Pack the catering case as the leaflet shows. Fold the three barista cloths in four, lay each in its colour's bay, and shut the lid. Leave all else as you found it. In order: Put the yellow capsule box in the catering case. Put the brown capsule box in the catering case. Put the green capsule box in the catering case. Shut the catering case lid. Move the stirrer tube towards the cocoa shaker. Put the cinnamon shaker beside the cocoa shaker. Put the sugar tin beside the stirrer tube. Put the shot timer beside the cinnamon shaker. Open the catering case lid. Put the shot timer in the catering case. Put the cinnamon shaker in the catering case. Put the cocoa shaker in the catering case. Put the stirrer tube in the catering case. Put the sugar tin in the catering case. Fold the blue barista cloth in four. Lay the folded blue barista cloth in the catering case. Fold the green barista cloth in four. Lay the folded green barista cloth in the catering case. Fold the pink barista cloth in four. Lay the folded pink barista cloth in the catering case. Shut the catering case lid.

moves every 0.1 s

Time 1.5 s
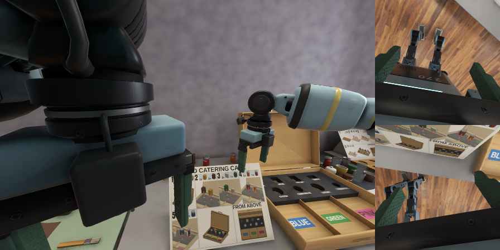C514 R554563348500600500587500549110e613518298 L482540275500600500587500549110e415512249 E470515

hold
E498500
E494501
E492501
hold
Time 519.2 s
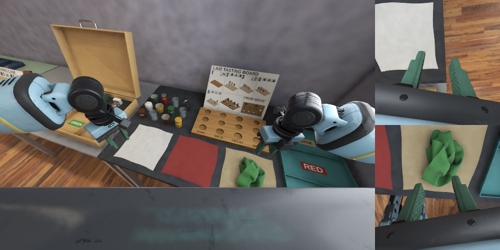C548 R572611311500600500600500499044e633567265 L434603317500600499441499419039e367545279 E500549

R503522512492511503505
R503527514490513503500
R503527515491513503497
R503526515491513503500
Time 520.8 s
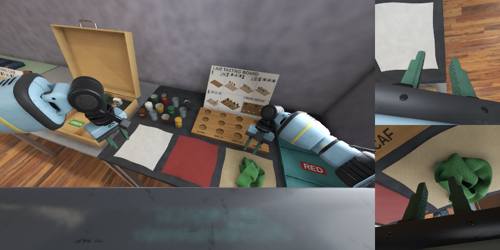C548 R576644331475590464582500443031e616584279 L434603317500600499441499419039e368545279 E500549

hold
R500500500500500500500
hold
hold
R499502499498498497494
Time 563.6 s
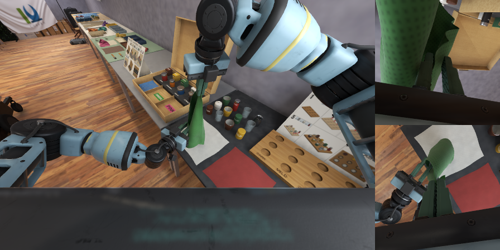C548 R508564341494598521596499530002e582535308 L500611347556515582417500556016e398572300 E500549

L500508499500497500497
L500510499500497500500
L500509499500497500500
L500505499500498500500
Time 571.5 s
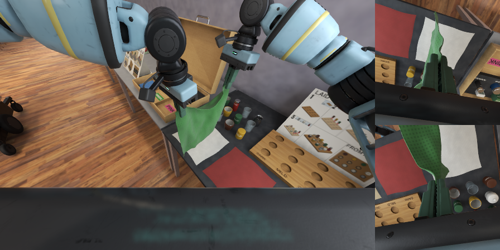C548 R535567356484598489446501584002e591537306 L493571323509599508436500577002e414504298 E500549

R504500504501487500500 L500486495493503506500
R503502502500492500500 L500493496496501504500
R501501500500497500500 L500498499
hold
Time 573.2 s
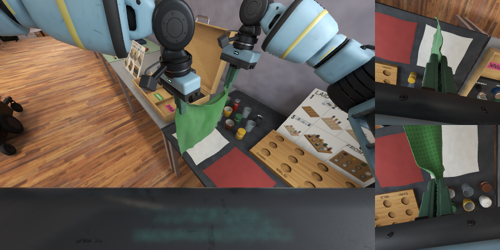C548 R536568357485598488438500578002e590536306 L493568322504600503437500578002e417503299 E500549

R501498501 L499499499
R501496501 L498498498
R501495500 L498498498
R501496500 L498498498
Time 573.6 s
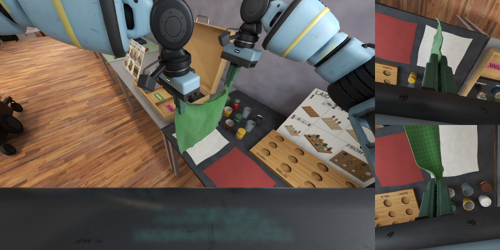C548 R536567357485598488438500578002e590535306 L493567322504600503437500578002e417503298 E500549

R501496501 L497498498
R501496501499499500500e499493499 L497498498
R501496500e500491498 L498498498
R500496500e501492498 L498498498
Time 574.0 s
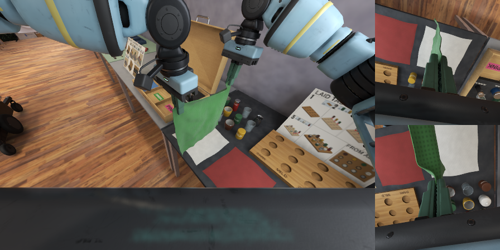C548 R537565357485598487437501578002e590533305 L491566321504600503437500578002e416503298 E500549

R500497500e501495498 L499498499500501501500
Re500499499
L500499500500500500500
hold
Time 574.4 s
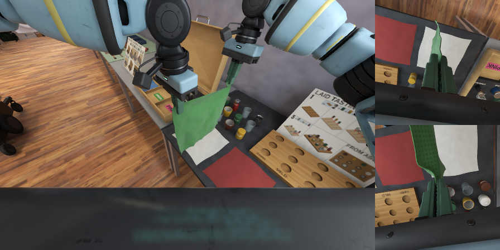C548 R537564357485598487437501578002e590531305 L491566321504600503438500578002e415502297 E500549

hold
hold
hold
R500501500 L500502501
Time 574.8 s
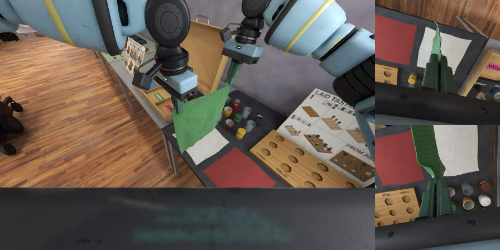C548 R537564357485598487437501578002e590531305 L491566321504600503437500578002e415502297 E500549

R500510502499500501500e501520507 L501509501499500500500e496528517
R500521503498500501500e502540514 L501519502498500500500e492557533
R500531503e504552518 L499528503497500500500e493571538
R500527502e504550516 L499527502e497569532
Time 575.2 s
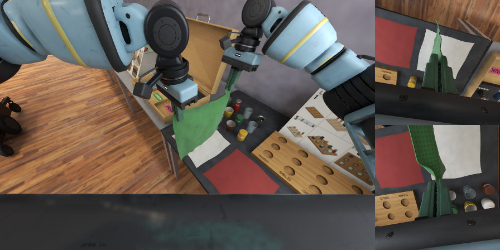C548 R536568352484598485437502578002e590542304 L491570315504600500438502578002e413518302 E500549

R501522499500500499500e504541513 L500523499e501559525
R501517497e505530511 L500519498e504549520
R500517498e506525509 L500518498e505545517
R500518499501500500500e506523507 L500519499e507545515
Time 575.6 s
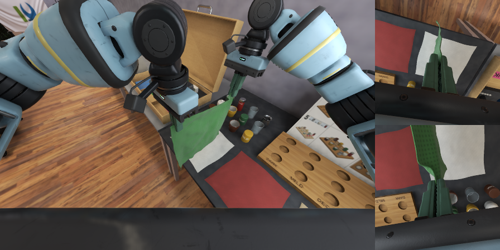C548 R537567343485598485437502578002e593547300 L491568306504600501438502578002e414532303 E500549

R500515500e505519506 L500516500501500500500e507539512
R500513499e505517505 L500515499e508537511
R500511498501499500500e504517505 L500513498501500500500e510537511
R500506499e502513504 L500508499501501501500e511532509
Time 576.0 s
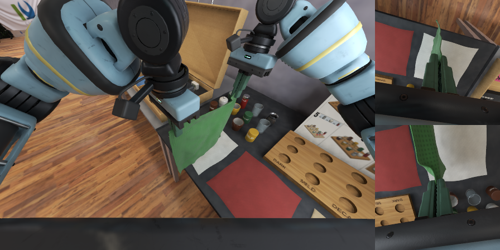C548 R537563336485598486437501578002e595545296 L491565299504600502437501578002e417539302 E500549

R500500500501500500500 L500501500501500501500e509518505
R499498500 L501499500501500500500e504506501
hold
hold
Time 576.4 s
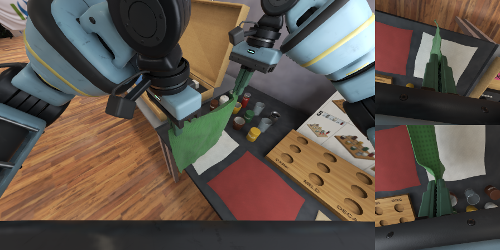C548 R536559334485598488437500578002e595542295 L491562298504600504438500578002e419539301 E500549

hold
hold
hold
hold
hold
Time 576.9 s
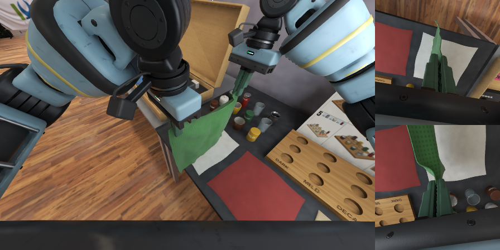C548 R536560334485598487437500578002e595542295 L491562298504600503438500578002e419540301 E500549

R497507504e500500500 L497507503e493498499
R494514507e500497501 L494514507e486496497
R492516508e499495501 L492517509499500500500e483495496
R492513509500500501500e498494500 L492515510e484493495
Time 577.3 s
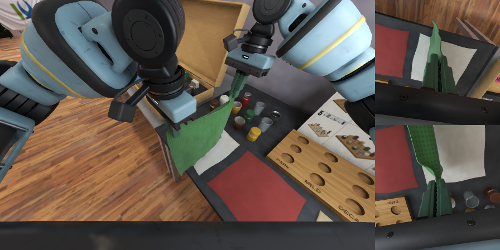C548 R534564336485598487437501578002e595540295 L489566300504600503437500578002e414537300 E500549

R492513510e495493501 L492514510e485493495
R492513511e493494502 L491513511e485494495
R491514512e491499504 L490513511e487500496
R490513512 L491512511
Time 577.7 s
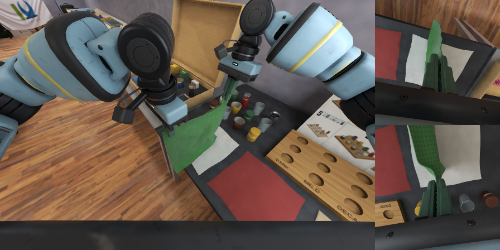C548 R531569341484598487437500578002e591538296 L486572304504600502438500578002e408536298 E500549

R490514511 L491513511
R492514510 L490513512
R492515510 L490514511
R492514511 L492514511
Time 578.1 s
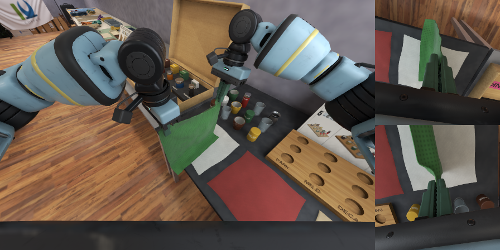C548 R527575345484598487437500578002e586540298 L481577309504600502437501578002e404540297 E500549

R491513511 L492513511
R491513511 L491513511
R491513511 L491513511
R491513510 L491513511
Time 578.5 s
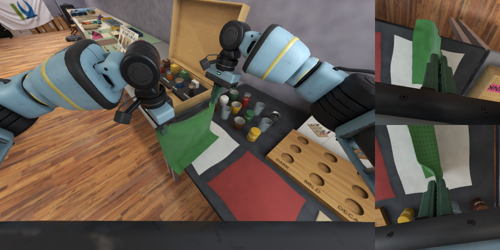C548 R523582351484598487437500578002e580543300 L477584315504600502437500578002e401543296 E500549

R492513510 L491514510
R492513511 L492514509
R492513511 L492514510
R492513511 L491513510
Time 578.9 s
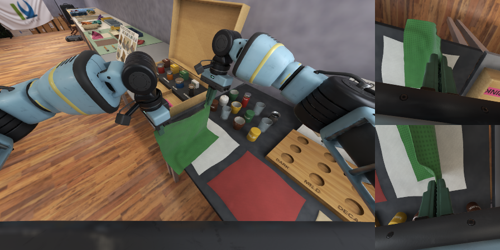C548 R520587355484598487437500578002e573545301 L474589318504600502438500578002e399547295 E500549

R492513510 L491513511
R491513510 L491513511
R491514510 L491514511
R491514511 L491514511e495503497
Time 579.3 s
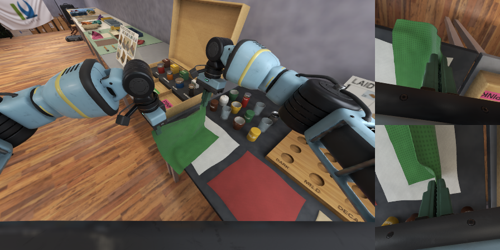C548 R515593360484598487437500578002e565547302 L470596324504600502437500578002e396550294 E500549

R491514511 L492514510
R492513511 L493513510
R492514511 L492514510
R492513510 L492512510
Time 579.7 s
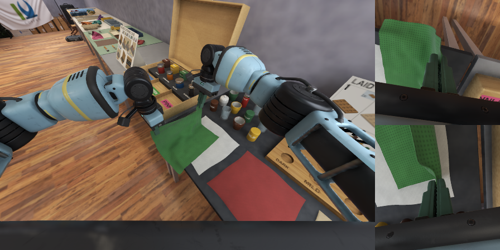C548 R512599364484598487437500578002e552548302 L466601328504600502437500578002e395552293 E500549

R495508506 L495507506
hold
hold
hold
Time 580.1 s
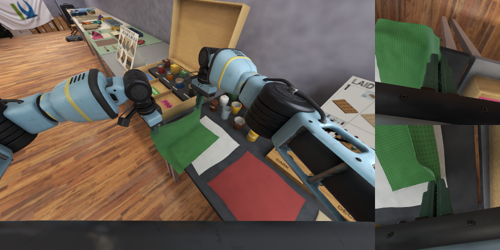C548 R510601367484598487437500578002e545547301 L465604330504600503438500578002e395553292 E500549

hold
hold
hold
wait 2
R502501499502500501500 L503501497502500501500
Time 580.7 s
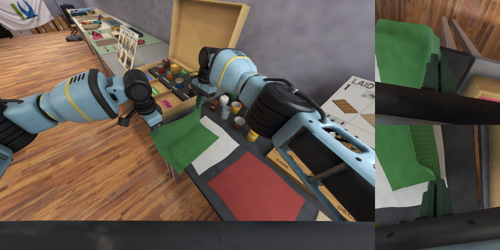C548 R511601367484598487437500578002e545547301 L465604330504600503437500578002e395553292 E500549

R505501495503500502500 L506501494503499502500
R508502492504500503500 L508501493503499503500
R508502491505500503500 L509501492504500504500
R510502490505499504500 L509501490505500504500
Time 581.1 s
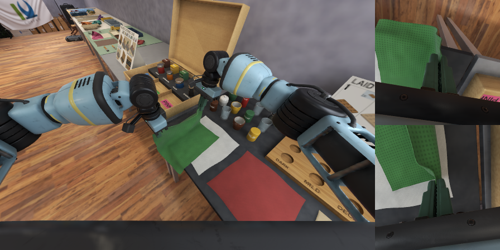C548 R513602363480598495437492577002e564551302 L468604326499600509437492577002e397553293 E500549

R511502489506499505500 L511501488506499505500
R512502488507499505500 L512500488506499505500
R512502488507499504500 L512500488506500505500
R511502489507499504500 L511501488506499505500
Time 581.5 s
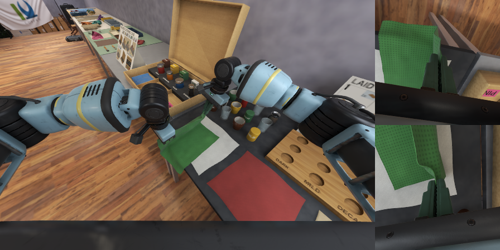C548 R518603359475597504437481575002e582556298 L473605322492598517437482576002e402552296 E500549

R509504489507499505500 L510503489507499506500
R509507490507500505500 L510507490507499506500
R510509491507500505500 L510509490506499506500
R510510491507499505500 L510509490506500506500
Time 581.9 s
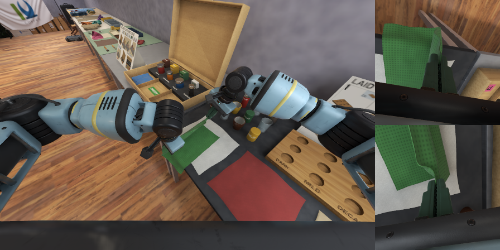C548 R523606354467593515439467572002e595560293 L478608317482594528438467572002e409552299 E500549

R509511491507499506500 L510509490507500506500e521497506
R509511491507500506500 L510510489507499506500e524491507
R509511491507500505500 L511510489507499506500e527488507
R509511492507499505500 L510510490507499506500e528488506
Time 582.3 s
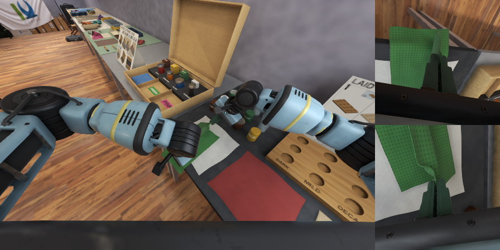C548 R526611350460589523441456568002e606565286 L482611312475590536441456567002e420550301 E500549

R508510493507499505500 L510510492506499505500e529487504
R508512492506500505500 L509512492505500505500e529489503
R508513493505500504500 L508513492505500505500e528494502
R507515494505500504500e513506487 L507515492505499504500e524504501
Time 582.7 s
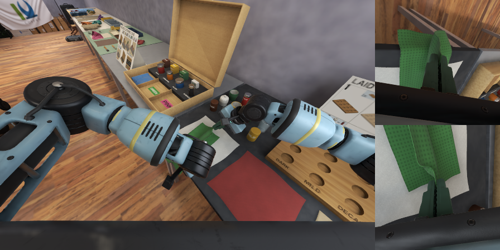C548 R530616346454583532445445562002e613569278 L486617308467583545444445562002e433545303 E500549

R506514495505500503500 L507515494504499504500e522506500
R506515495504500503500 L506516494504500504500e524502499
R506516495504500503500 L506516493504500504500e525500498
R505516495505500504500 L507515493504500503500e523505497
